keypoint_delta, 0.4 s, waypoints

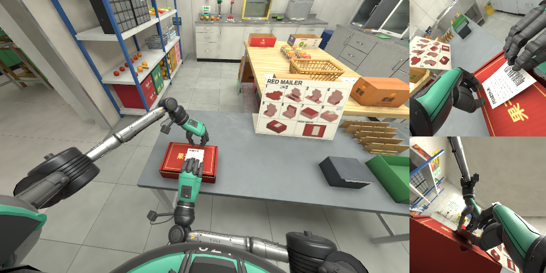R -59 475 279, 14 37 92, 5 -93 37, 22, tips 15 26 124, 21 63 125, 4 63 126, -12 64 121, -28 66 109. L -38 491 396, -1 100 0, -99 -1 13, 22, tips 15 -29 124, 21 -65 125, 3 -66 126, -13 -65 122, -27 -67 110. Base. Head 6 44. Camera 588, 0 74 67, 100 1 0

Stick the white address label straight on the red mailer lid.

R501505509500504498501496502t501499501i501500500m500500500r500500500l500500500 L494492467506500499497500500t499501500i500500500m501501499r500500500l500500500 B500500500
